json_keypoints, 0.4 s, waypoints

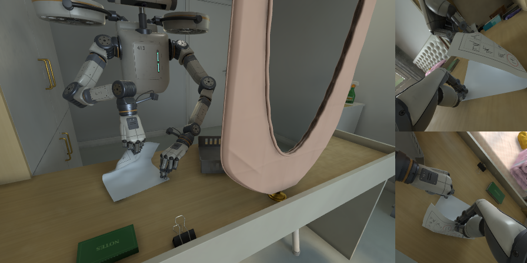R 423 -144 119, -42 -5 -91, 90 11 -42, 0, tips 15 38 126, 25 49 125, 6 52 127, -10 43 56, -22 42 51. L 484 -59 14, 22 -34 -91, -51 76 -41, 0, tips 15 -45 123, 24 -49 125, 6 -49 125, -10 -43 56, -22 -42 51. Camera 1089 -229 438, -83 43 -36, 45 89 2
{"right": {"points": [473.3, -137.6, 228.2, 413.9, -145.2, 123.7, 431.9, -143.1, 115.2], "thumb": [15.3, 38.2, 125.8], "index": [24.9, 49.4, 125.5], "middle": [6.2, 51.6, 126.5], "ring": [-10.4, 42.6, 56.0], "little": [-21.8, 41.6, 51.2]}, "left": {"points": [458.2, -17.6, 124.0, 479.3, -51.0, 10.3, 489.4, -66.3, 18.4], "thumb": [15.3, -44.5, 122.7], "index": [24.3, -49.3, 125.4], "middle": [6.3, -49.3, 125.1], "ring": [-10.2, -43.2, 56.2], "little": [-22.0, -41.5, 50.6]}}

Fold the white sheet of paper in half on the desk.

{"right": {"points": [407.9, -142.8, 259.6, 368.7, -147.8, 145.9, 387.9, -145.4, 140.9], "thumb": [16.3, 55.5, 120.0], "index": [22.4, 42.2, 123.1], "middle": [5.6, 44.0, 123.0], "ring": [-10.6, 42.3, 56.1], "little": [-21.1, 40.7, 51.8]}, "left": {"points": [458.0, -17.7, 120.9, 478.8, -50.4, 7.0, 489.1, -65.8, 15.0], "thumb": [16.2, -50.9, 120.3], "index": [22.2, -42.5, 122.3], "middle": [5.6, -44.0, 122.4], "ring": [-10.4, -43.4, 56.1], "little": [-21.7, -41.6, 50.5]}}
